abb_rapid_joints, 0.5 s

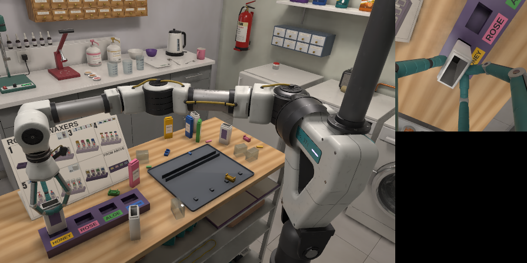R joints 87 21 -90 42 -94 86 78, 725 -175 141, 2 -5 -100, -54 84 -5, 22, tips 0 -31 199, 5 10 195, -6 10 195. Torso joints 439. Base. Camera 395 517 811, -13 -86 -49, -99 11 6
MoveAbsJ [87.3,21.3,-90.4,41.6,-94.1,86.4,77.9], vmax, fine, tool0;
g_MoveTo 22.3;
Set_thumb [0.0,-30.8,198.8];
Set_index [4.8,9.6,195.3];
Set_middle [-5.8,9.5,195.4];
Set_torso [439.3];
Set_base [0.0,0.0,0.0];

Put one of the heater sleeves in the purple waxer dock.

MoveAbsJ [86.8,21.5,-90.5,42.1,-94.3,85.8,78.3], vmax, fine, tool0;
g_MoveTo 7.4;
Set_thumb [0.0,0.9,189.3];
Set_index [-0.2,-14.4,188.3];
Set_middle [1.2,-13.5,188.4];
Set_base [0.0,0.1,0.0];
